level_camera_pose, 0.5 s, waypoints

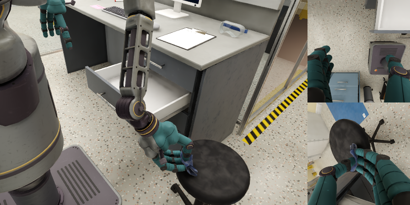R 149 709 560, 57 82 8, -81 58 -10, 1, tips 0 -25 230, 37 1 233, 0 4 234, -37 0 233. L -507 445 1163, 0 100 0, 67 0 -74, 202, tips 0 120 232, 37 -117 234, 0 -117 234, -37 -117 234. Camera 1324, 3 60 80, 100 -6 0
R537677390557582508419558490001t500500500i500500500m500500500r500500500 L373611541500600500567500426202t500500500i500500500m500500500r500500500

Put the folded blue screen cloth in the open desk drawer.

R539656393544590503410544495000t500503499m500496498
